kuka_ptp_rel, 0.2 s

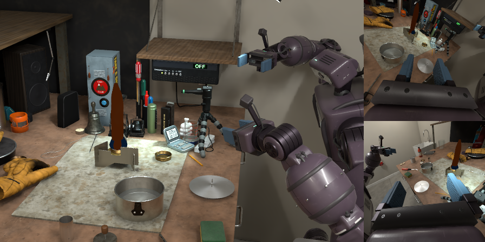R joints -29 95 64 144 -40 10 -28, 449 -215 355, 54 84 -7, 84 -54 -1, 94. L joints 2 69 50 130 -62 53 -8, 478 366 326, 64 -74 -21, -72 -67 17, 46. Torso joints 178. Camera 456 1492 805, 13 -92 -38, -99 -16 3

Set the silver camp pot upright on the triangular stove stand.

L: PTP_REL {A1 6.87, A2 5.78, A3 -12.35, A4 -7.75, A5 4.45, A6 0.17, A7 -3.97}
